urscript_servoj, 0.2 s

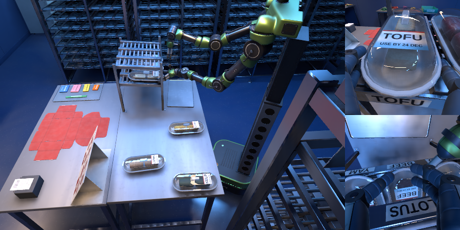R joints -14 54 52 -29 -90 -106, 777 -81 391, 5 19 -98, -48 86 14, 26, tips 0 -22 145, 12 21 146, -12 21 146. L joints -21 23 62 -63 -15 160, 786 97 298, 81 54 -21, 54 -84 -8, 113, tips 0 66 146, 12 -65 147, -12 -65 147. Torso joints 833. Base. Camera 58 1410 1289, 30 -66 -69, -91 -42 0
servoj([-0.2408, 0.9460, 0.8995, -0.5024, -1.5666, -1.8539]) # right
rq_move(203) # right
set_thumb([0.000, -0.022, 0.145]) # right
set_index([0.012, 0.021, 0.146]) # right
set_middle([-0.012, 0.021, 0.146]) # right
servoj([-0.3673, 0.3965, 1.0771, -1.1073, -0.2644, 2.7962]) # left
rq_move(26) # left
set_thumb([0.000, 0.066, 0.146]) # left
set_index([0.012, -0.065, 0.147]) # left
set_middle([-0.012, -0.065, 0.147]) # left
set_torso([0.833])
set_base([0.000, 0.000, 0.0000])

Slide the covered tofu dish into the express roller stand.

servoj([-0.2406, 0.9472, 0.8966, -0.5022, -1.5652, -1.8533]) # right
set_index([0.012, 0.021, 0.147]) # right
servoj([-0.3742, 0.3930, 1.0736, -1.1461, -0.2704, 2.8273]) # left
rq_move(23) # left
set_index([0.012, -0.064, 0.147]) # left
set_middle([-0.012, -0.066, 0.147]) # left
set_base([0.000, 0.000, -0.0001])
